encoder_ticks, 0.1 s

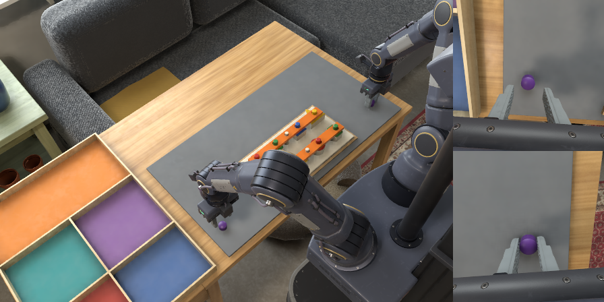R joints 9 23 -18 117 -20 33 -9, 364 -353 23, 0 0 -100, 0 -100 0, 25. L joints 19 15 -4 116 -26 43 -4, 361 353 68, 0 0 -100, 0 -100 0, 44. Torso joints 431. Base. Camera -159 672 1233, 48 -34 -81, -65 -75 -7
2155,2312,1849,3382,1816,2428,1948,25,2259,2224,2006,3371,1758,2543,2000,44,431,0,0,2048

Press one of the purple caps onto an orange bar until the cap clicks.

2155,2312,1849,3382,1816,2428,1948,15,2259,2224,2006,3371,1758,2543,2000,44,431,0,0,2048
